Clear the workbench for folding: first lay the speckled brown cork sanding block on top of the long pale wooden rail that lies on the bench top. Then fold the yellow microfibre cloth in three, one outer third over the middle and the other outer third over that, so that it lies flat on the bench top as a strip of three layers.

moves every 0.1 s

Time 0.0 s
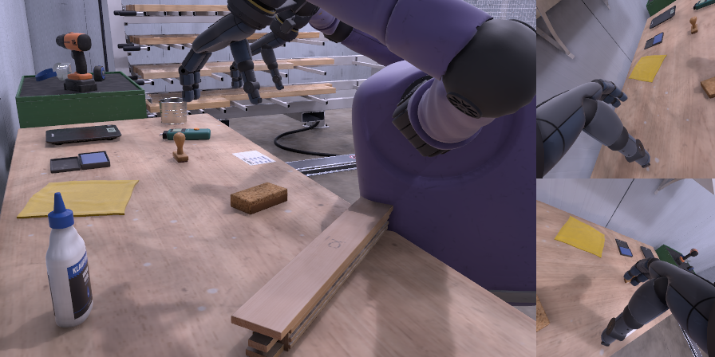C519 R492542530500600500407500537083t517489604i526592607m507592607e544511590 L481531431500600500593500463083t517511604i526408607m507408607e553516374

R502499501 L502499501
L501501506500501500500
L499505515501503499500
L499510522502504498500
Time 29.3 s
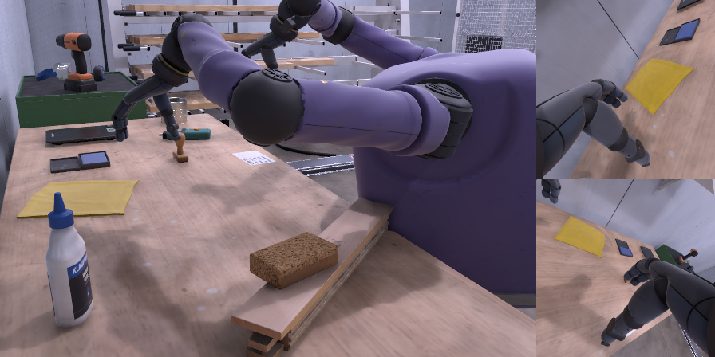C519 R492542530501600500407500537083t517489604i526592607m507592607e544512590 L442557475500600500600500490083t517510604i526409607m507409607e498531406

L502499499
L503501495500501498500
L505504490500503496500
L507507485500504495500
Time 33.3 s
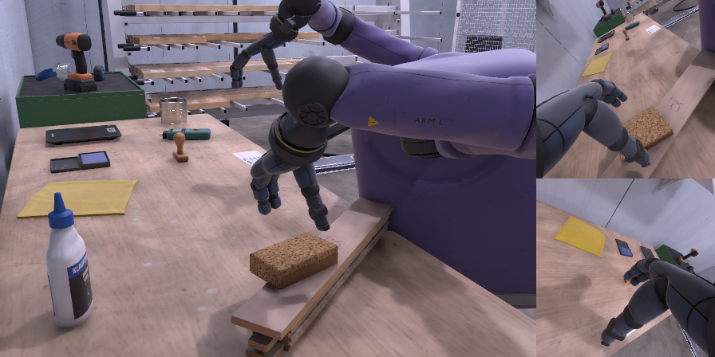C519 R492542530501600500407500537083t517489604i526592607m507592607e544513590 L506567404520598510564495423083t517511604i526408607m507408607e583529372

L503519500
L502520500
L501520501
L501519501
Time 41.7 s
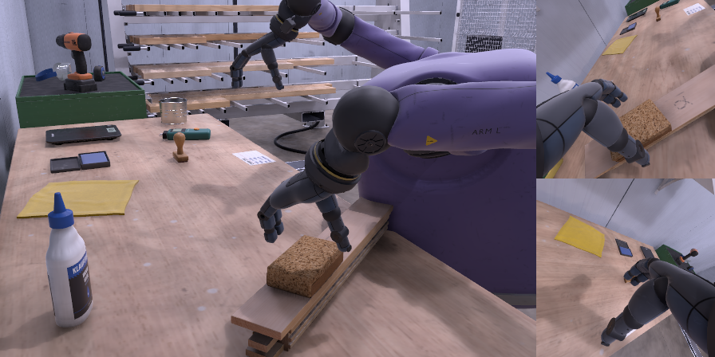C519 R492542530501600500407500537083t517489604i526592607m507592607e544513590 L510572400515598516586495450083t516510604i526409606m507409606e596526378

L498478502e494506496
L497478502500501500500e492511494
L496479503499502500500e489512493
L496479505499503501500
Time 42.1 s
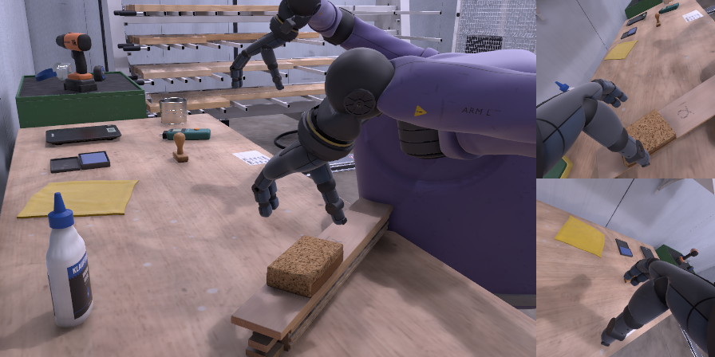C519 R492542530501600500407500537083t517489604i526592607m507592607e544513590 L509564401515598515586494449083t516510604i526409606m507409606e593530376

L495479508500504501500
L495479509500504500500
L496484506500504500500
L499492503
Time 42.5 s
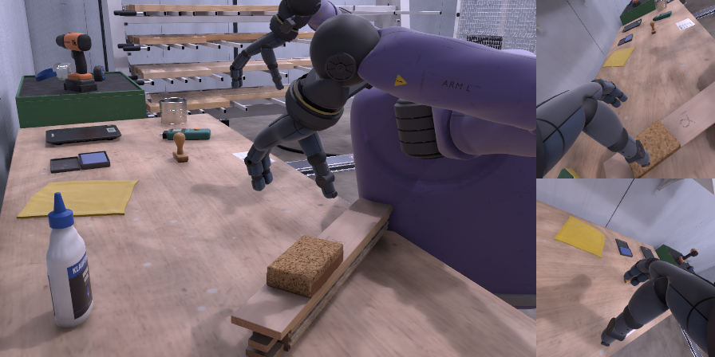C519 R492542530501600500407500537083t517489604i526592607m507592607e544513590 L506556404516598514582495443083t516510604i526409606m507409606e588529374

hold
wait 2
L501499500
L499500501e495503497
L497501502500499499500
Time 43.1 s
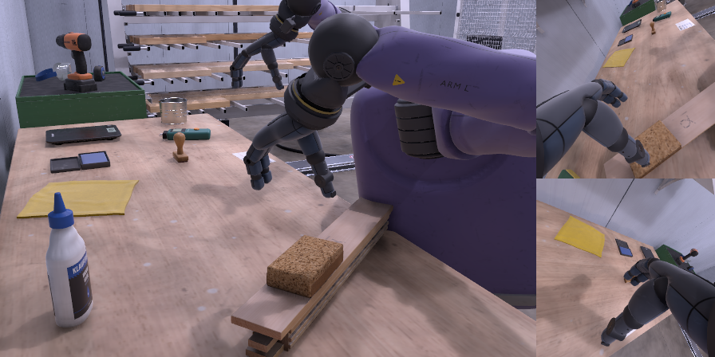C519 R492542530501600500407500537083t517489604i526592607m507592607e544513590 L505556404516598514582495443083t516510604i526409606m507409606e587529374

L494503502e489505496
L491504503501499498500e484508495
L488505504501498497500e481508494
L485507505500497497500e477508493
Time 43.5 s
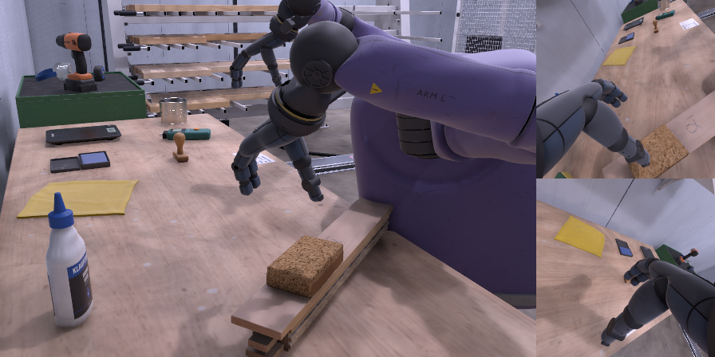C519 R492542530501600500407501537083t517489604i526592607m507592607e544513590 L501558405519597515583492445083t516510604i526409606m507409606e581532372

L482508507500497497500e473509494
L479508510500497497500e470510495
L476509512500497496500e466511496
L475509514500497496500e463510497
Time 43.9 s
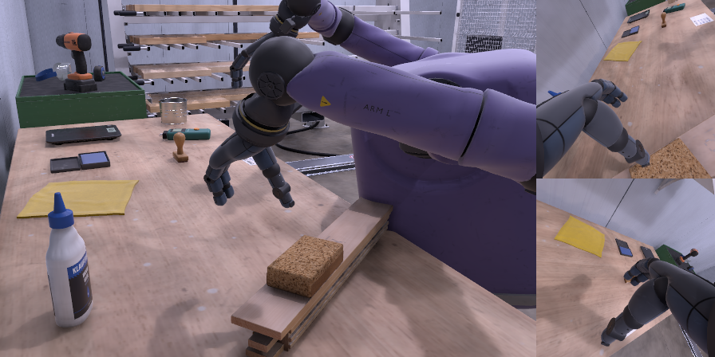C519 R492542530501600500407500537083t517489604i526592607m507592607e544513590 L491562409524596517585488449083t516510604i526409606m507409606e569536369

L473509517499496496500e461510499
L471509520498495496500e458509502
L469509524498495497500e455509506
L468507527497495498500
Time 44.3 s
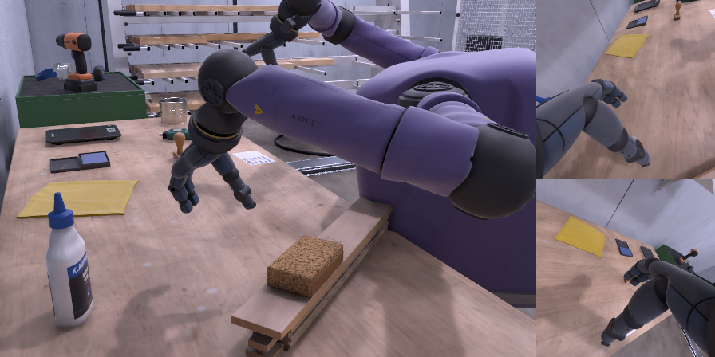C519 R492542530500600500407500537083t517489604i526592607m507592607e544513590 L478567417529594517587481455083t516510604i526409606m507409606e551541370

L469505530496495498500
L469503532496494499500
L469503534495494500500
L470501537495494501500
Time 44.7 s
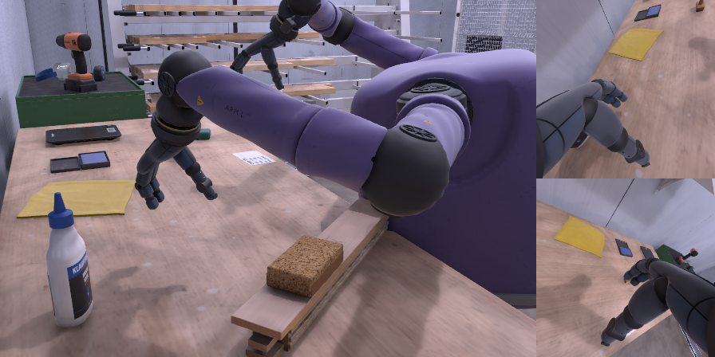C519 R492542530500600500407500537083t517489604i526592607m507592607e544513590 L463570431530595513590476464083t516510604i526409606m507409606e531542376

Re500501499 L472498539495494502500e458499524
L474496540495494503500
L476493540495494505500e464492528
L478494540495494505500
